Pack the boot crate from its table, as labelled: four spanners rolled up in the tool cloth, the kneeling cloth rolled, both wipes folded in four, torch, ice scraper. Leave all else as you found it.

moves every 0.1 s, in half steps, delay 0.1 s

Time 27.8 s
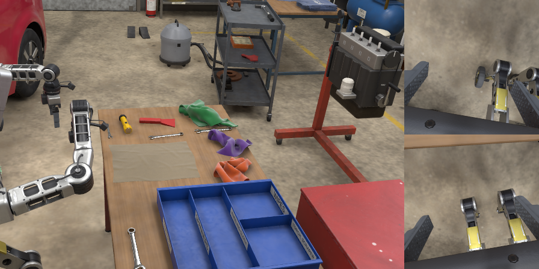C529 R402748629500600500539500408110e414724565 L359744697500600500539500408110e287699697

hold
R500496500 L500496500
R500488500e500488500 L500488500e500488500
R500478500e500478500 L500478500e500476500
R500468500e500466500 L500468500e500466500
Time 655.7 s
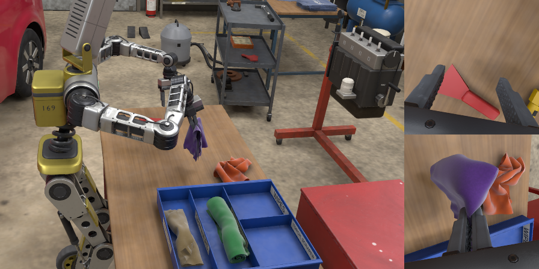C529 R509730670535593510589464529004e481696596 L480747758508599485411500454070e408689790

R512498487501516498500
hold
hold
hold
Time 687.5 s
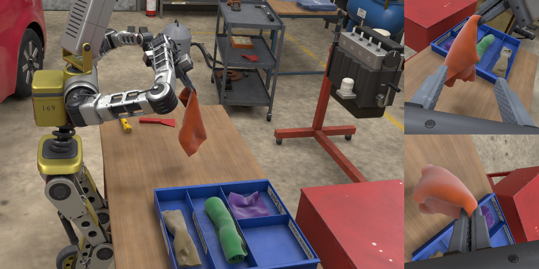C529 R502685669556582511583444496003e477662594 L479685699553542426419500441063e404682791

R498500499510520503500e490476497 L506500505500498500500
R498498499510522503500 L506500505
R497500500512520504500 L508500506
R499500502513520502500 L510502507
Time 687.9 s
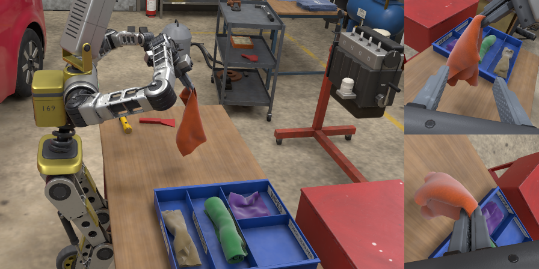C529 R502685669556582509582447479003e476659594 L481685700554542427419500441059e404683791

R500502500513520502500 L508502506
R497500500510520503500 L506502505
R497500500510520503500 L506502505500498500500
R497500500512520504500 L508502506
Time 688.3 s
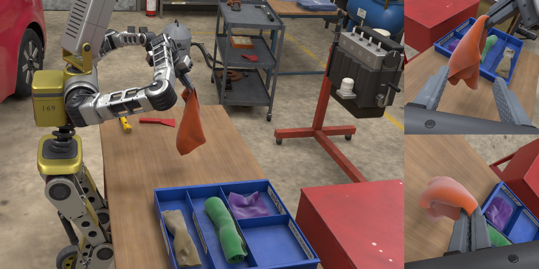C529 R501685669556583508579451463003e476659595 L482685701554542427419500441059e405683791

R498500499512520504500 L508500506500498500503
R498500499512520504500 L508500506
R497500500510522503500e494484501 L506500505500500500496
R497500500510522503500e490474497 L506500505
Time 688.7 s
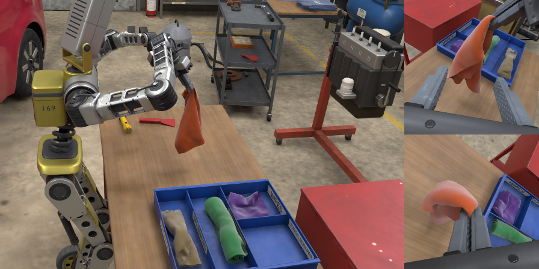C529 R501685669555583508573457447003e477659595 L484685702555542428420500440061e405683790

R499500502513520502500 L508500506500498500500
R500500500513520502500 L508502506
R500502500512520504500 L506502505
R497500500510520503500 L506500505
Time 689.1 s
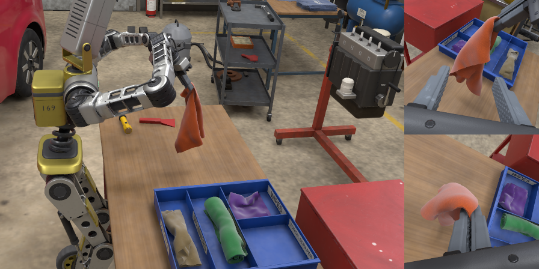C529 R501685669554584506565463433003e475656595 L486686703555542428421500439058e405683790

R497500500510520503500 L508500506500498500503
R497500500510520503500 L508500506
R498500499512520504500 L508500506500498500497
R498500499513520502500 L506500505
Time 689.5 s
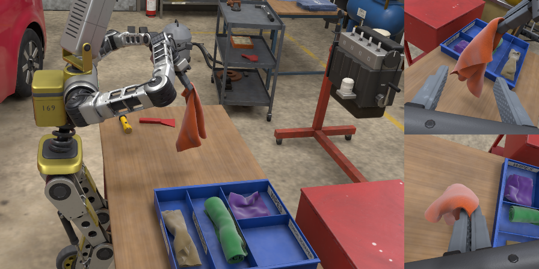C529 R500685669553584505554470422003e476656596 L487686704556542428421500438061e406684790

R498500499513520502500e498496499 L508502503
R497500500510520503500 L506502505
R497500500510520503500 L506502505
R499500502512520504500 L507500508500498500500
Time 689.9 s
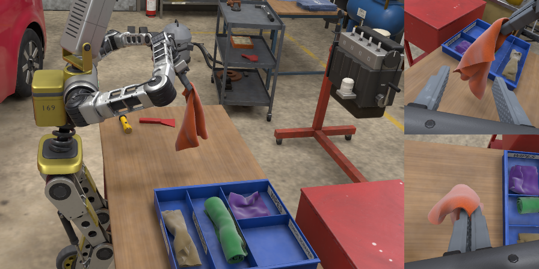C529 R500685669553585505543478412003e476656596 L489686705556542429421500438058e406684790

R499500502512520504500 L508500506500498500503
R498500499512520504500 L508500506
R498500499512520501500 L508500506500500500495
R498500499512520501500e492486497 L506500505
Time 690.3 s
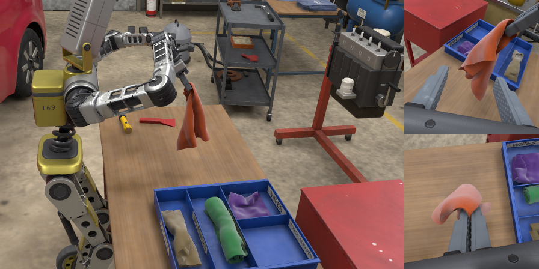C529 R499686669551586505529488405003e476656597 L491686707557542429422500437060e407684790

R499500502510520503500e488476496 L508500503
R499498502508512503500 L503500502500498500500
R500500500
L500500500
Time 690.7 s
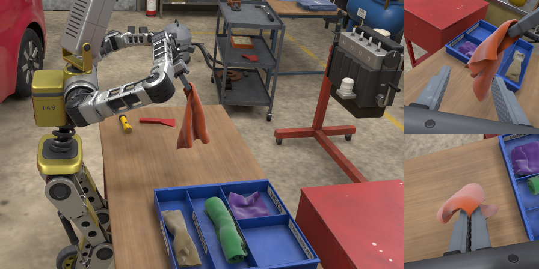C529 R499685669551586504519494402003e474653596 L492686707557542429422500437056e407684790

hold
hold
hold
hold
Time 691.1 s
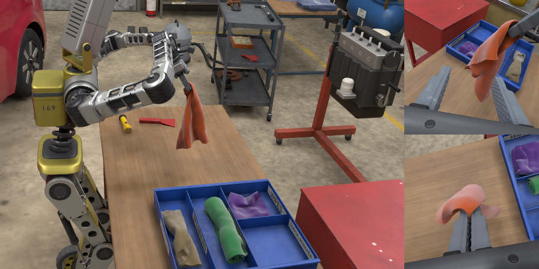C529 R499686669551586505519494402003e474654596 L492686707557542430422500437056e407684790

hold
hold
hold
hold
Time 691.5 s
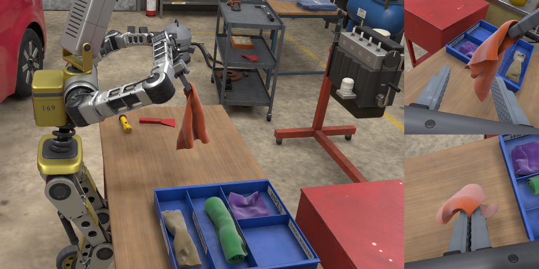C529 R499686669551586505519494402003e474654596 L492686707557542430422500437056e407684790

hold
hold
hold
hold
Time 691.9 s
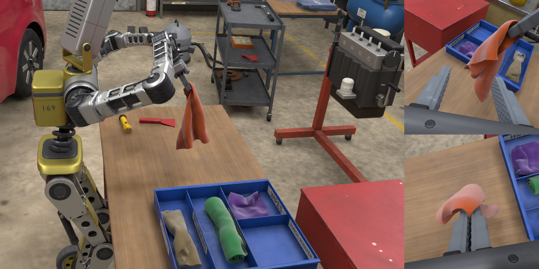C529 R499686669551586505519494402003e474654596 L492686707557542430422500437056e407684790

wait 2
L494530501505506504503
L488562503508510506506
R500500500500502500500 L484574505508512506500
L484570505509512504503e486510505
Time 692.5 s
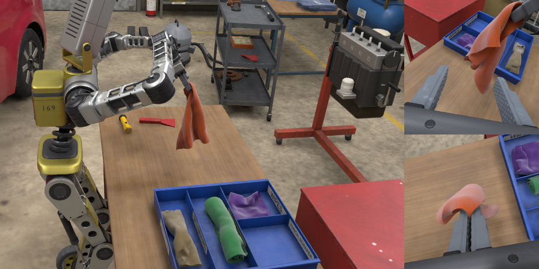C529 R499686669551586505519494402003e474654596 L490694708553546429420500441062e406686790

L485570504509510504500e492508501
L485570504508510506500
L485572504510512507500
L486572505510512507505
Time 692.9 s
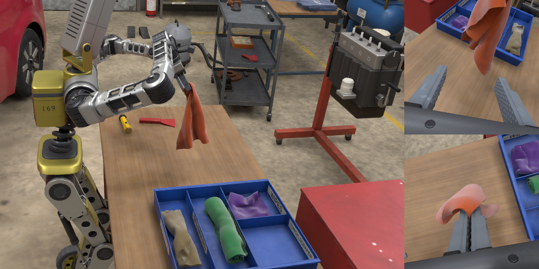C529 R499686669551586504518494402003e474654596 L487709709545552428415501447065e404689791

L486570505510512507500
L485564504508510506500
L490540500505506504500
L497516500
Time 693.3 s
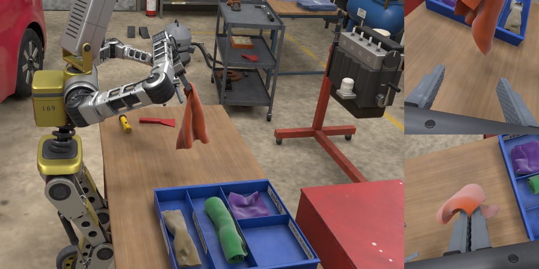C529 R499686669551586504519494402003e474654596 L484723709537559428411500454070e404693790

hold
hold
L504500491496490495495
L507500480491480488490
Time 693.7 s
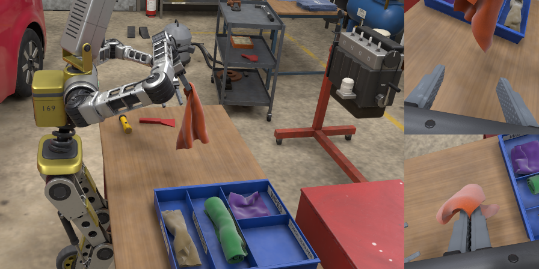C529 R499686669551586504519494402003e474654596 L484724709537559428411500454070e404694790

L506500475487474488500
L507500478487474488495
L508500479487474488500
L507500478488476489495
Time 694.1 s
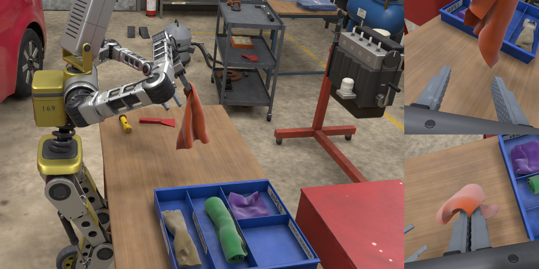C529 R499686669551586504518494402003e474654596 L485724704555548432421503438055e402694791

L505500474488478489500
L506500475487476488495e502562487
L508500476487474488500e500584480
L509498482488472486495e500586473
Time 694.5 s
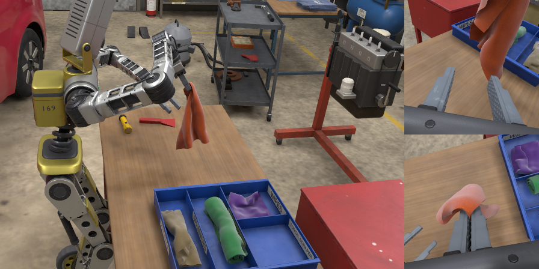C529 R499685669551586504519494402003e474654596 L486724699570537439433502426045e403702789

L509498482488474486500
L509498482487474488500
L507498488492482491500
hold
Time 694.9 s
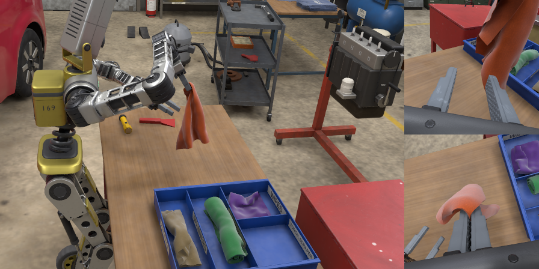C529 R499686669551586504519494402003e474654596 L488724695583526450448500414040e403719783

hold
hold
L514498488498506499500
L528496476498512496503
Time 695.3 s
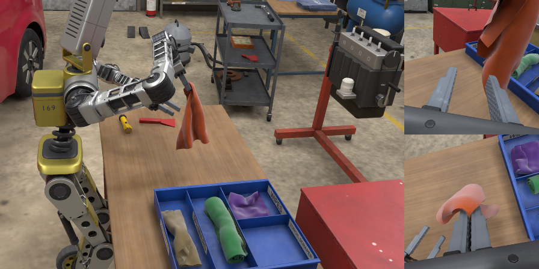C529 R499686669551586504518494402003e474654596 L488724694583524451449500414040e403722781

L536494472496514495500
L536494474496514495495
L535496473498514496500
L535496473497514498496
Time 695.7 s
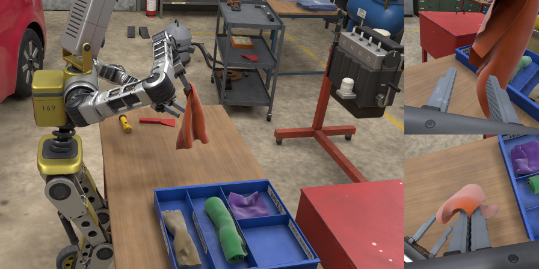C529 R499686669551586504518494402003e474654596 L496723689579520442441500420038e410722779

L535494473497514498500
L532492476498512496500
L519494487500508497500
L506498495
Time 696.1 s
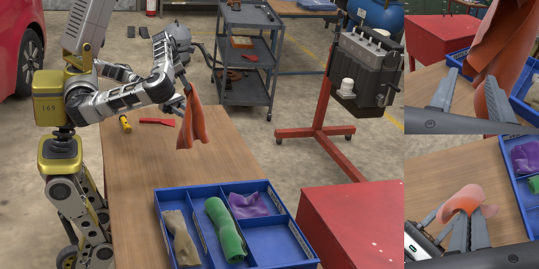C529 R499686669551586504518494402003e474654596 L503721683573517434433500425037e418719776

hold
hold
hold
L504504498
L508508493
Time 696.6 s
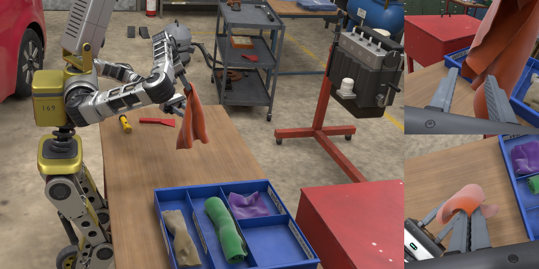C529 R499686669551586504519494402003e474654596 L503722683573518434433500426037e419718776

L511508488
L513506489
L512504491
L512500491
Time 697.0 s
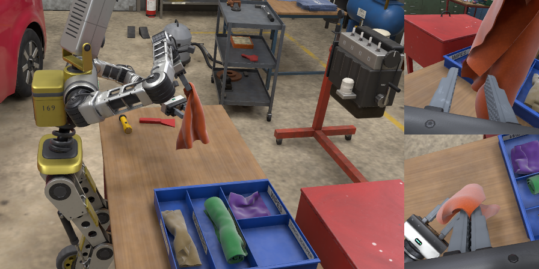C529 R499686669551586504518494402003e474654596 L505723681573518434433500426037e421720774

L513500489
L514500488
L514500488
L512500491
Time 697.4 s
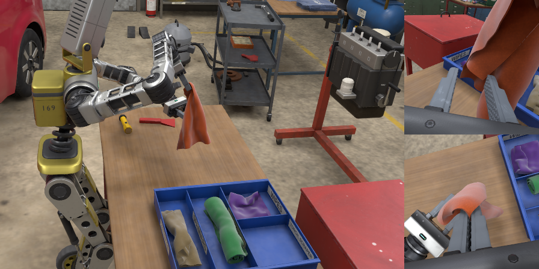C529 R499686669551586504518494402003e474654596 L508723678573517434433500426037e424720772

L506500495
hold
hold
hold
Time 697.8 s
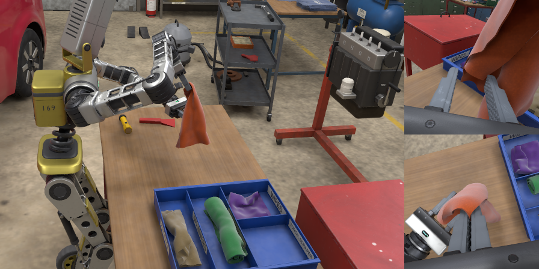C529 R499686669551586504518494402003e474654596 L509723677573518434433500426037e425720771

hold
hold
hold
hold
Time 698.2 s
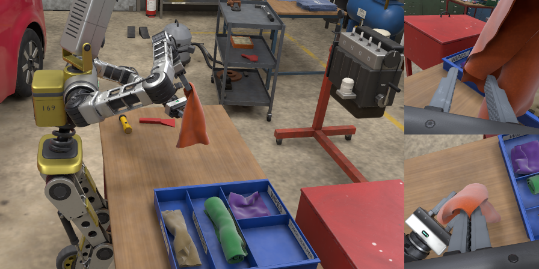C529 R499686669551586504518494402003e474654596 L509723677573518434433500426037e425720771

hold
hold
hold
hold
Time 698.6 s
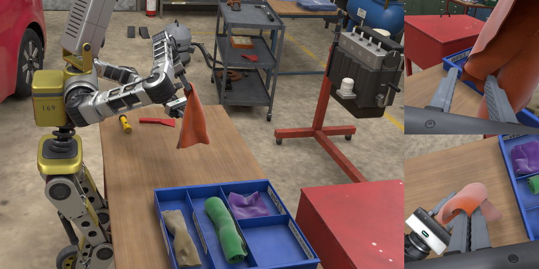C529 R499686669551586504518494402003e474654596 L509723677573518434433500426037e425720771

hold
hold
hold
hold
hold
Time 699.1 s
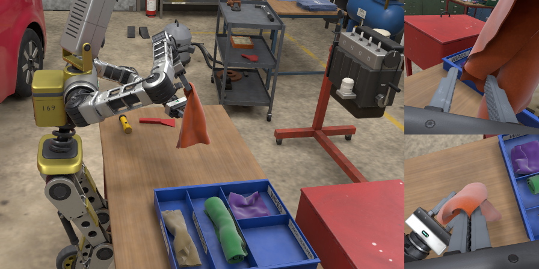C529 R499686669551586504518494402003e474654596 L509723677573518434433500426037e425720771

hold
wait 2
L500502500497500500507
L498504499497500500516
L498504499
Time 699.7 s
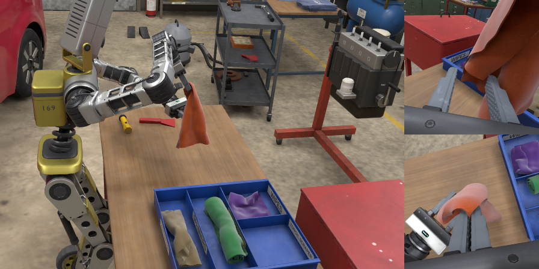C529 R499686669551586504518494402003e474654596 L509723677573517434433499426052e425721771

hold
L500500500
hold
hold
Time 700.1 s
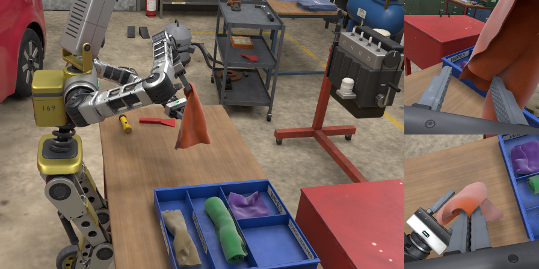C529 R499686669551586504518494402003e474654596 L509724677573517434433499426053e425721770

hold
hold
hold
hold
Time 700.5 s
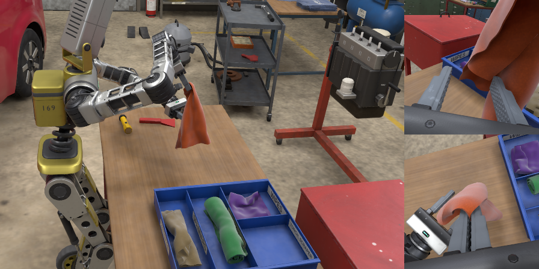C529 R499686669551586504518494402003e474654596 L509724677573517434433499426053e425721770

hold
hold
L494500505
L487502511
L484502515
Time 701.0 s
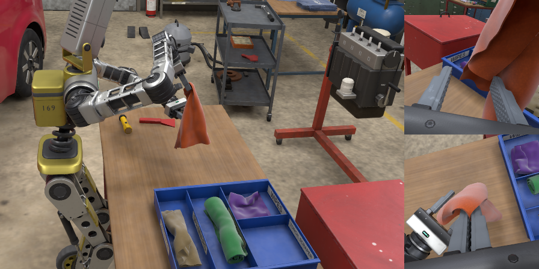C529 R499686669551586504518494402003e474654596 L509724678573517434433499426053e424721771

L483500513
L485500514502500501500
L486500512
L491500508
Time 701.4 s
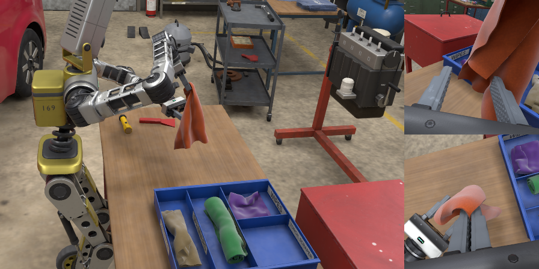C529 R499686669551586504519494402003e474654596 L505724681573517434433499426053e421721774

hold
hold
hold
hold
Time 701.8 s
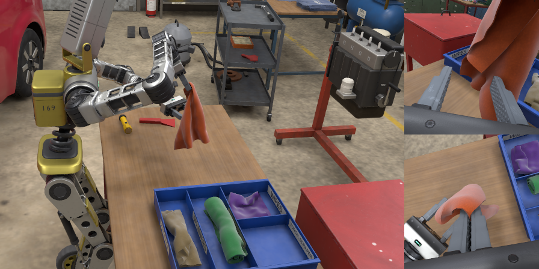C529 R499686669551586504518494402003e474654596 L504724682573518434433499426053e420720775

hold
L505500494501500498500
L508500486
L511500485
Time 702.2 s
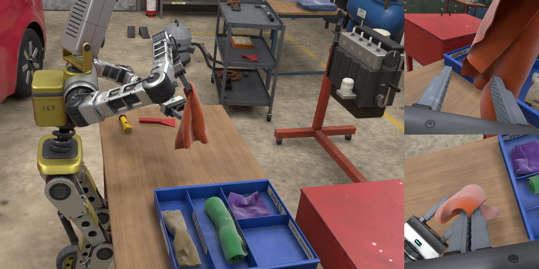C529 R499686669551586504518494402003e474654596 L504724681573518434433500426053e420720774

L512500487
L514500488
L512500487
L514500488
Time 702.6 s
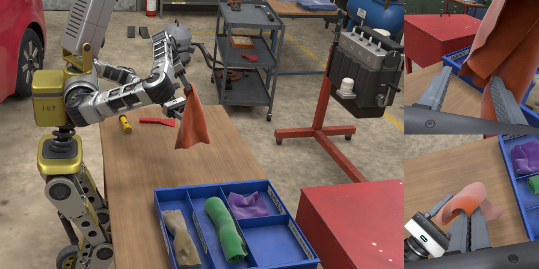C529 R499686669551586504518494402003e474654596 L507724678573517434433500426053e423721771

L514500488
hold
hold
L500498500
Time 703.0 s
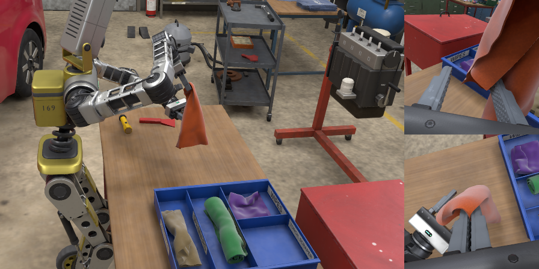C529 R499686669551586504518494402003e474654596 L510724676573518434433500426053e426722769

hold
hold
L498500499498500499491
L497498498498500499483
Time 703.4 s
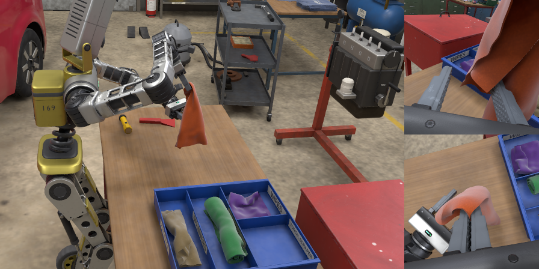C529 R499686669551586504519494402003e474654596 L510724676573518434433500426053e426722769

L498496496
L500496497500500500491
hold
L498498499
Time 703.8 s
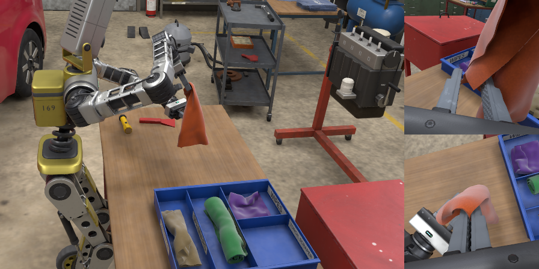C529 R499686669551586504518494402003e474654596 L509723675573517434433500426027e426722769

L498498499500500500491
L498500499
hold
L498500499500500500491
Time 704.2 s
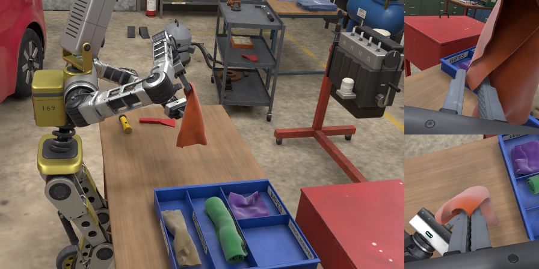C529 R499686669551586504518494402003e474654596 L509723675573517434433500426018e426722769

L500500497
hold
L498502499
L498502499500500500495
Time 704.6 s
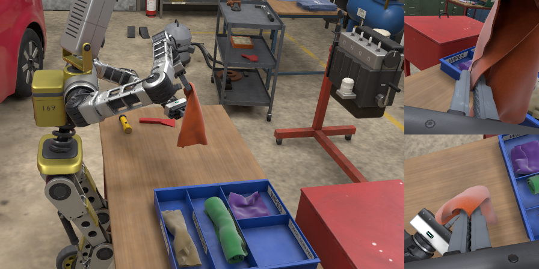C529 R499686669551586504518494402003e474654596 L509723675573517434433500426007e426723769

L498500499
hold
hold
hold
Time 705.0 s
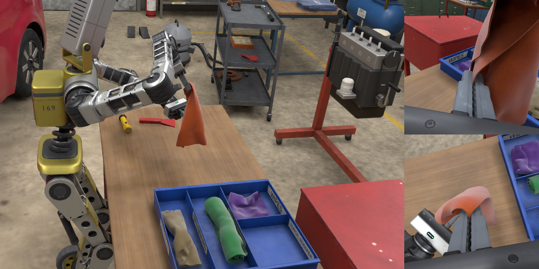C529 R499686669551586504518494402003e474654596 L508723674573517434433500426002e426723768

hold
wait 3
R499502502504506501500 L491496513504502505500e502468521
R497504500509512502500 L481490526508504509500
R497504500512514501500 L478484533510506510500
